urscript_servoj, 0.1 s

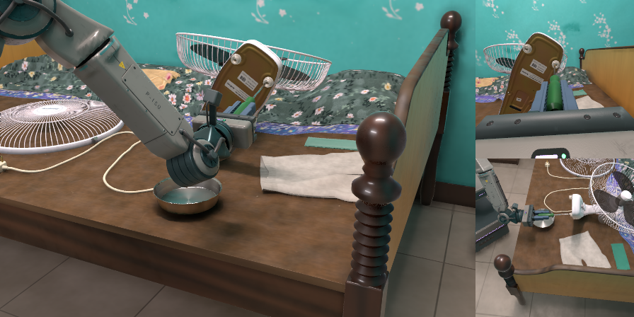R joints -26 48 -19 101 -31 -77 -151, 722 270 704, 68 72 13, 73 -68 0, 20. Torso joints 158. Camera 390 -649 1007, 30 87 -39, 94 -33 -2
servoj([-0.4582, 0.8305, -0.3372, 1.7608, -0.5456, -1.3419, -2.6324])
rq_move(209)
set_torso([0.158])

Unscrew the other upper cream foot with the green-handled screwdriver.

servoj([-0.4545, 0.8258, -0.3399, 1.7841, -0.5494, -1.3608, -2.6384])
rq_move(255)
